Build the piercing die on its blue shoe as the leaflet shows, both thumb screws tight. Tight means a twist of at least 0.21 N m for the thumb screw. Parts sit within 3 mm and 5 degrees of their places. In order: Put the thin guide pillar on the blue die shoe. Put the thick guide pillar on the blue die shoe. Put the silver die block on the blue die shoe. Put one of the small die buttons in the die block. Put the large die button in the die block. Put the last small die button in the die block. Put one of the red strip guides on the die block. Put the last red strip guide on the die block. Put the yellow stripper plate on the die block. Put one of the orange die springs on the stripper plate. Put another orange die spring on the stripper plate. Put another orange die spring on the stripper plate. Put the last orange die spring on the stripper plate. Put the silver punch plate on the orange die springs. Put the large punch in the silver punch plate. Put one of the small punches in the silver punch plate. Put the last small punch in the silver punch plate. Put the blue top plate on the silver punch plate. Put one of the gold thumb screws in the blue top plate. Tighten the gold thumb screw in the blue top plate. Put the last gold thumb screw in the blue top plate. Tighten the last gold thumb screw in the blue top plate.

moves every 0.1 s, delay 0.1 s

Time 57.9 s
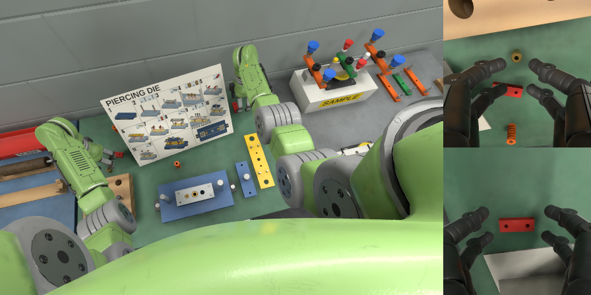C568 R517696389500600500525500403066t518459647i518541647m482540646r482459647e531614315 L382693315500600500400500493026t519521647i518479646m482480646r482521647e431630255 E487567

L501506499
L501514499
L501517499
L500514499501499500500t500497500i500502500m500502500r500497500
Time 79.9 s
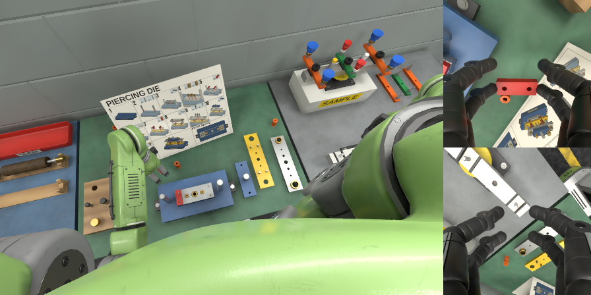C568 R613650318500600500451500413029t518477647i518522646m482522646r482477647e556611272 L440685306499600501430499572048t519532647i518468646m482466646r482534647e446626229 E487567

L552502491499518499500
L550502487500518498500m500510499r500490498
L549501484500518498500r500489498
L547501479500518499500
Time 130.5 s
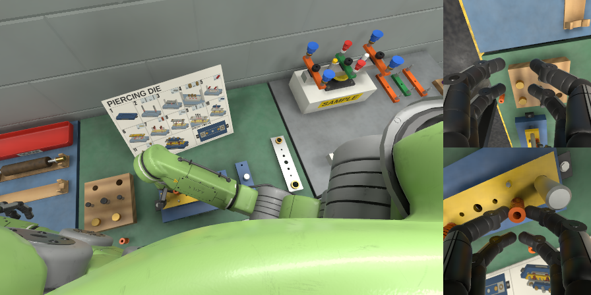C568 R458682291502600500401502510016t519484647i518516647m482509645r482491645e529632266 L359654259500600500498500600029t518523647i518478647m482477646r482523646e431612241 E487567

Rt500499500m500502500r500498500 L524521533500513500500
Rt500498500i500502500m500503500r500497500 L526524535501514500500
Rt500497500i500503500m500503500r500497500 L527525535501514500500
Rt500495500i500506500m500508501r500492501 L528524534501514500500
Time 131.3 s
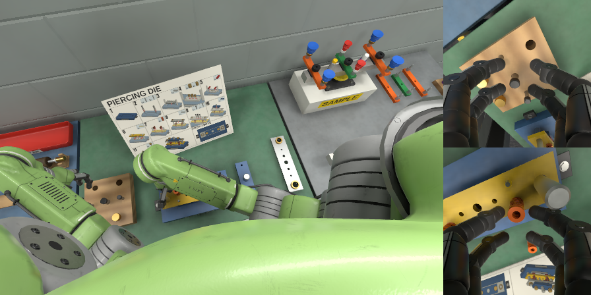C568 R458680291502600500401502510028t519478647i518522647m482520646r482480646e528631265 L383675287500600499537501593029t518523647i518478647m482477646r482523646e443623240 E487567

R505474503t500493499i500507500m500509500r500491500 L523512510501507500500
R509475506500499500500t500488500i500512500m500513500r500486500 L516507505501505500500
R516483513500498499500t500484500i500516500m500517500r500483500 L508503502
R523494520500497499500t500486500i500514500m500515500r500485500
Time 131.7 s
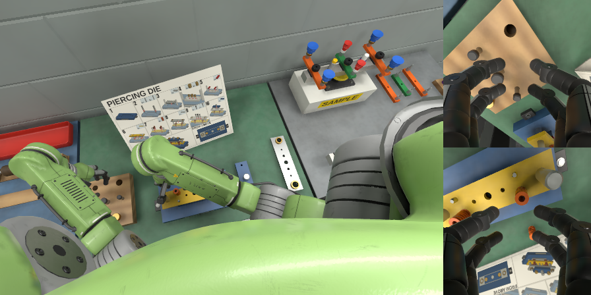C568 R461671295501600501400501509051t519466647i518533647m482533647r482467647e529628266 L389679290500600500544500590029t518523647i518478647m482477646r482523646e445624238 E487567

R530502527500497500500
R535507531500496500500
R538510533500496500500
R539511534500496500500
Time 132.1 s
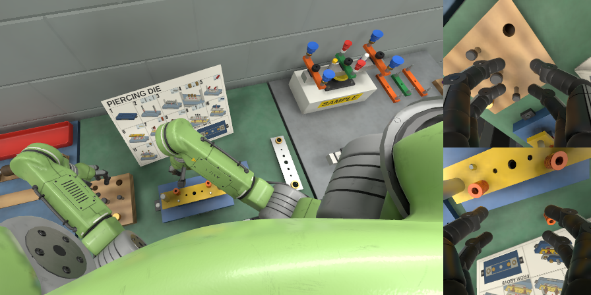C568 R475673308501600500400501503068t519458647i518542647m482542647r482458647e536628265 L389679290500600500544500590029t518523647i518478647m482477646r482523646e445624238 E487567

R539510535501496499500
R539510535501496499500
R539510535501495500500e504498500 Le500501500
R539510534501495500500
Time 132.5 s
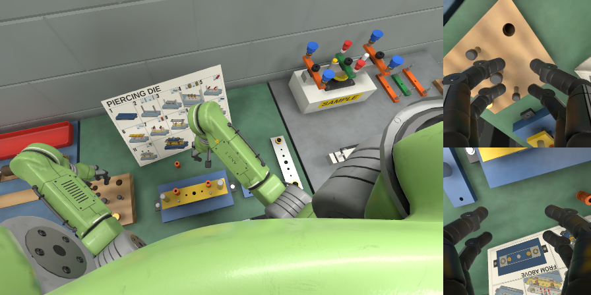C568 R491678323500600499400500497068t519457647i518542647m482542646r482457647e539629264 L389679290500600500544500590029t518523647i518478647m482477646r482523646e445625238 E487567

R539510534501496499500
R539511534501496499500
R539510536501496500500
R539510535501495500500
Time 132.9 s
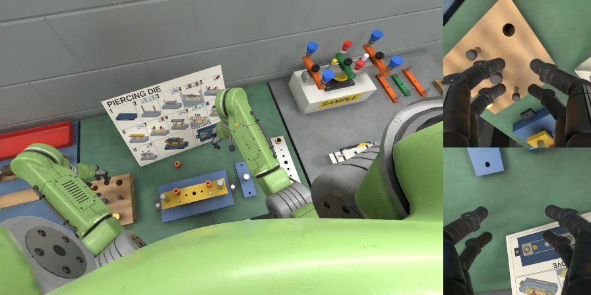C568 R508683338500600499400500490068t519457647i518542647m482542646r482457647e539629268 L389679290500600500544500590029t518523647i518478647m482477646r482523646e445625238 E487567

R538510535501495499500
R538510535501496499500
R539510535501496499500
R538509534501496500500
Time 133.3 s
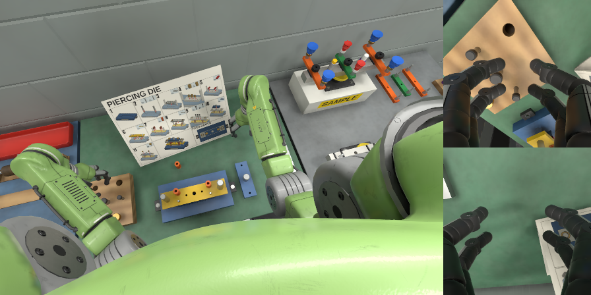C568 R524687353500600499401500484068t519457647i518542647m482542646r482457647e539629278 L389679290500600500544500590029t518523647i518478647m482477646r482523646e445625238 E487567

R535508531501496500500
R530507527501496499500
R522505520
R514503514501499500500
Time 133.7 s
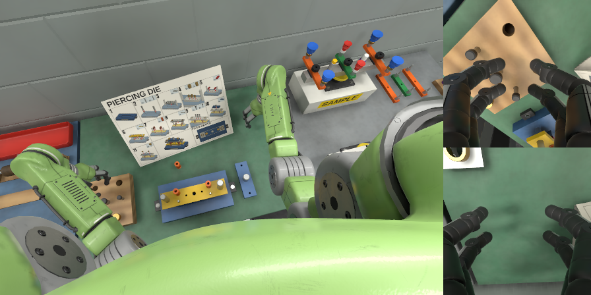C568 R537691365500600499402500479068t519457647i518542647m482542646r482457647e541628288 L389679290500600500544500590029t518523647i518478647m482477646r482523646e445625237 E487567

R507501506501499500500
hold
hold
R500499499
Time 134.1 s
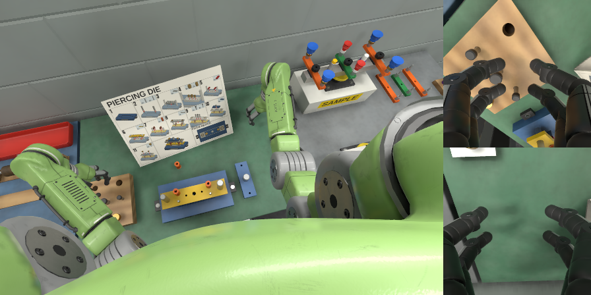C568 R539691366500600500403500478068t519457647i518542647m482542646r482457647e541627289 L389679290500600500544500590029t518523647i518478647m482477646r482523646e445625237 E487567

hold
hold
B497499500
B487497500
B473493501
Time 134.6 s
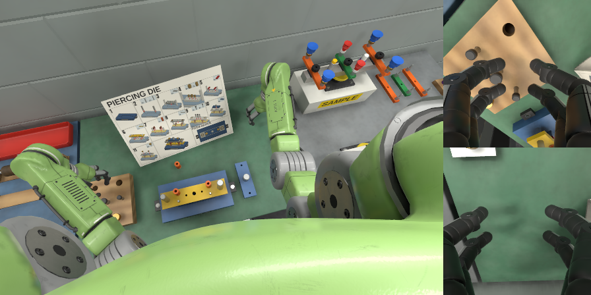C568 R539691366500600500403500478068t519457647i518542647m482542646r482457647e542627287 L389679289500600500544500590029t518523647i518478647m482477646r482523646e446625235 E487567

B460489501
L504496493 B450486501
B444485501
B441484501
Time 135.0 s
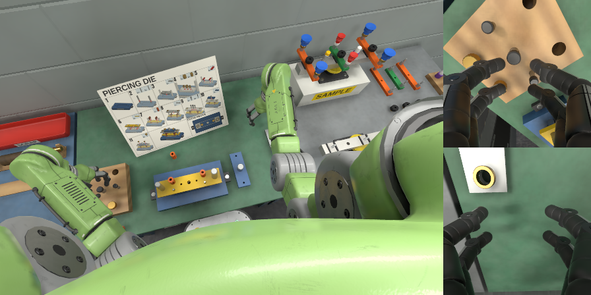C568 R539691365500600500402500478068t519457647i518542647m482542646r482457647e544627284 L390679288500600500544500590029t518523647i518478647m482477646r482523646e448625233 E487567

R500501502 B442485501
B447486501
B457488501
B468491501
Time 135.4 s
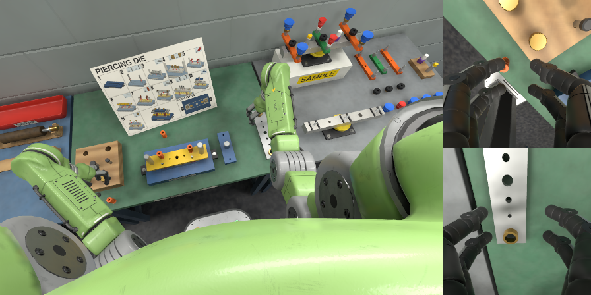C568 R538691368500600500402500478068t519457647i518542647m482542646r482457647e541627289 L389679291500600500544500590029t518523647i518478647m482477646r482523646e445625237 E487567

B480495500
hold
hold
hold
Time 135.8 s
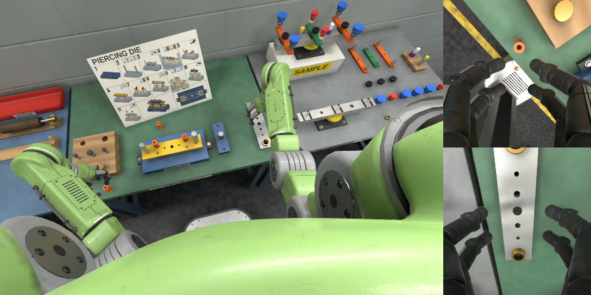C568 R538691368499600501402500478068t519457647i518542647m482542646r482457647e540627292 L389679291500600500544500590029t518523647i518478647m482477646r482523646e444625240 E487567

hold
hold
hold
hold
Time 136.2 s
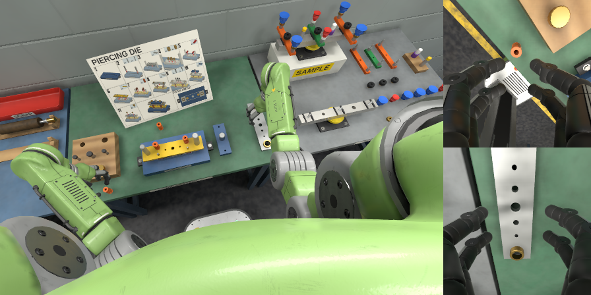C568 R539691366500600500403500478068t519457647i518542647m482542646r482457647e542627288 L389679289500600500544500590029t518523647i518478647m482477646r482523646e446625237 E487567

hold
hold
hold
R500506499 L500507500
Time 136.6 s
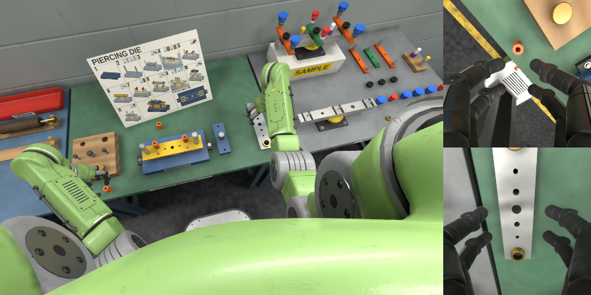C568 R539691367500600500402500478068t519457647i518542647m482542646r482457647e541627290 L389679290500600500544500590029t518523647i518478647m482477646r482523646e445625238 E487567

R501511497 L501514499
R501512497 L501520498
R501509498 L500521498
R501505499 L500518499
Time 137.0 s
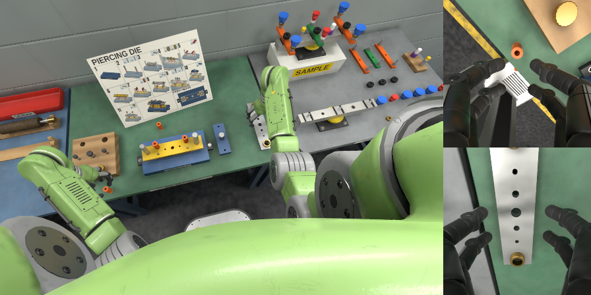C568 R539696366500600500403500478068t519457647i518542647m482542646r482457647e541629289 L389686290500600500544500590029t518523647i518478647m482477646r482523646e445628237 E487567

L500513500
L500506500
R500500499
hold
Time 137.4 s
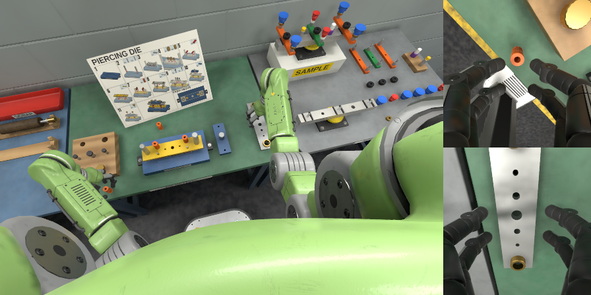C568 R539696366500600500402500478068t519457647i518542647m482542646r482457647e541629289 L389691290500600500544500590029t518523647i518478647m482477646r482523646e446629237 E487567

hold
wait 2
R500499499 L500500499
hold
L500500499
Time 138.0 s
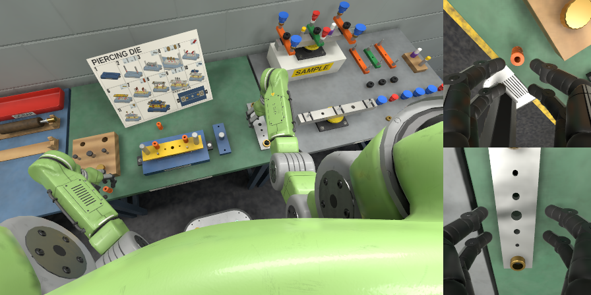C568 R539696366500600500402500478068t519457647i518542647m482542646r482457647e541629289 L389691290500600500544500590029t518523647i518478647m482477646r482523646e446629237 E487567

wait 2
L501506499
L501513498
L501518498
L500518499t500497500i500503500m500502500r500498500
